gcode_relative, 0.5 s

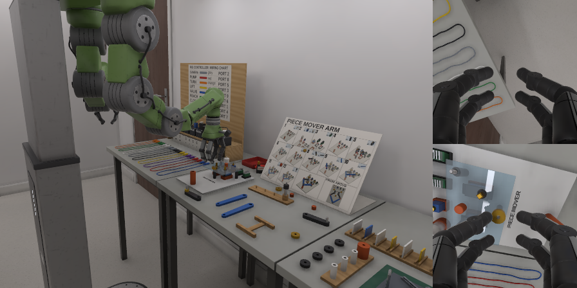R 479 -40 101, 0 0 -100, -97 -25 0, 30, tips 18 -23 147, 18 23 147, -18 23 147, -18 -23 147. L 236 550 195, 0 0 -100, -91 43 0, 30, tips 18 23 147, 18 -23 147, -18 -23 146, -18 23 147. Base. Camera -246 -998 480, 59 76 -25, 79 -61 2

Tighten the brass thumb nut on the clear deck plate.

T1 G91 G1 X-3.9 Y-0.3 Z-6.6 A0.0 B0.3 C59.2 S30.6
T2 G91 G1 X0.0 Y0.0 Z0.0 A0.0 B0.0 C0.0 S29.5
